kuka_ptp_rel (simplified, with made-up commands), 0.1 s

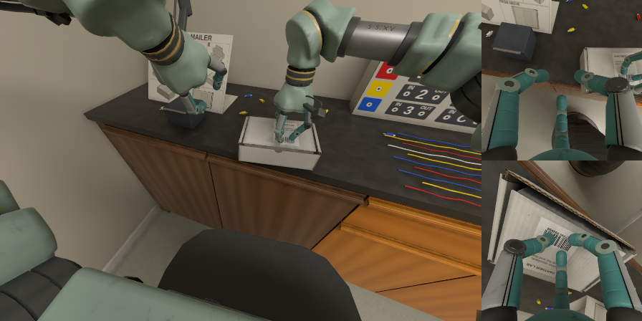R joints 114 14 -97 83 -103 112 120, 505 -26 90, 0 0 -100, -3 100 0, 24, tips 0 -20 147, 17 10 146, -18 10 147. L joints 143 44 -102 131 -121 100 -2, 448 183 223, 71 3 -71, 39 -85 36, 44, tips 0 30 147, 26 -15 147, -26 -15 147. Torso joints 296. Base. Head 13 46. Camera 104 19 377, 68 15 -72, 22 -98 0

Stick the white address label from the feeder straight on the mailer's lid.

R: PTP_REL {A1 1.13, A2 3.10, A3 0.96, A4 1.28, A5 1.01, A6 0.39, A7 -1.29}
R: GRIP(31.4)
L: PTP_REL {A1 0.04, A2 -0.08, A3 0.04, A4 0.04, A5 0.02, A6 0.05, A7 0.08}
L: GRIP(44.6)
